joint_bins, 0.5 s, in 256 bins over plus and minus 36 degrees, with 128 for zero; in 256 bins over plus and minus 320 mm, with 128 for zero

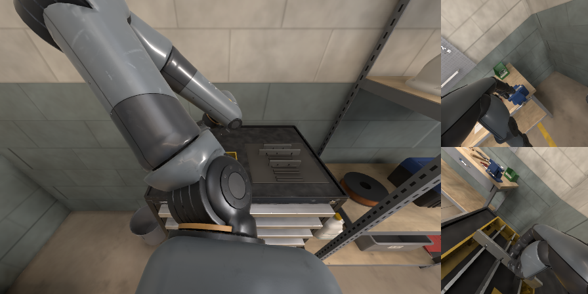R joints 136 46 101 140 81 85 16, 200 -513 58, 9 -2 -100, 98 17 8, 0, tips 17 39 123, 24 55 124, 6 54 124, -13 42 57. L joints 114 44 -57 81 -99 103 -119, 498 -42 337, 0 0 -100, -100 0 0, 96, tips 17 13 122, 29 -106 123, 6 -107 125, -18 -107 121. Torso joints 635. Head -85 39. Camera 58 -86 437, 7 -77 -63, -100 -9 0

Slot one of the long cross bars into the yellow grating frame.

126 137 134 122 127 127 131 1 128 128 128 128 128 128 128 128 128 128 128 128 128 128 128 128 128 128 128 255 128 128 128 128 128 128 128 128 128 128 128 128 128 128 128
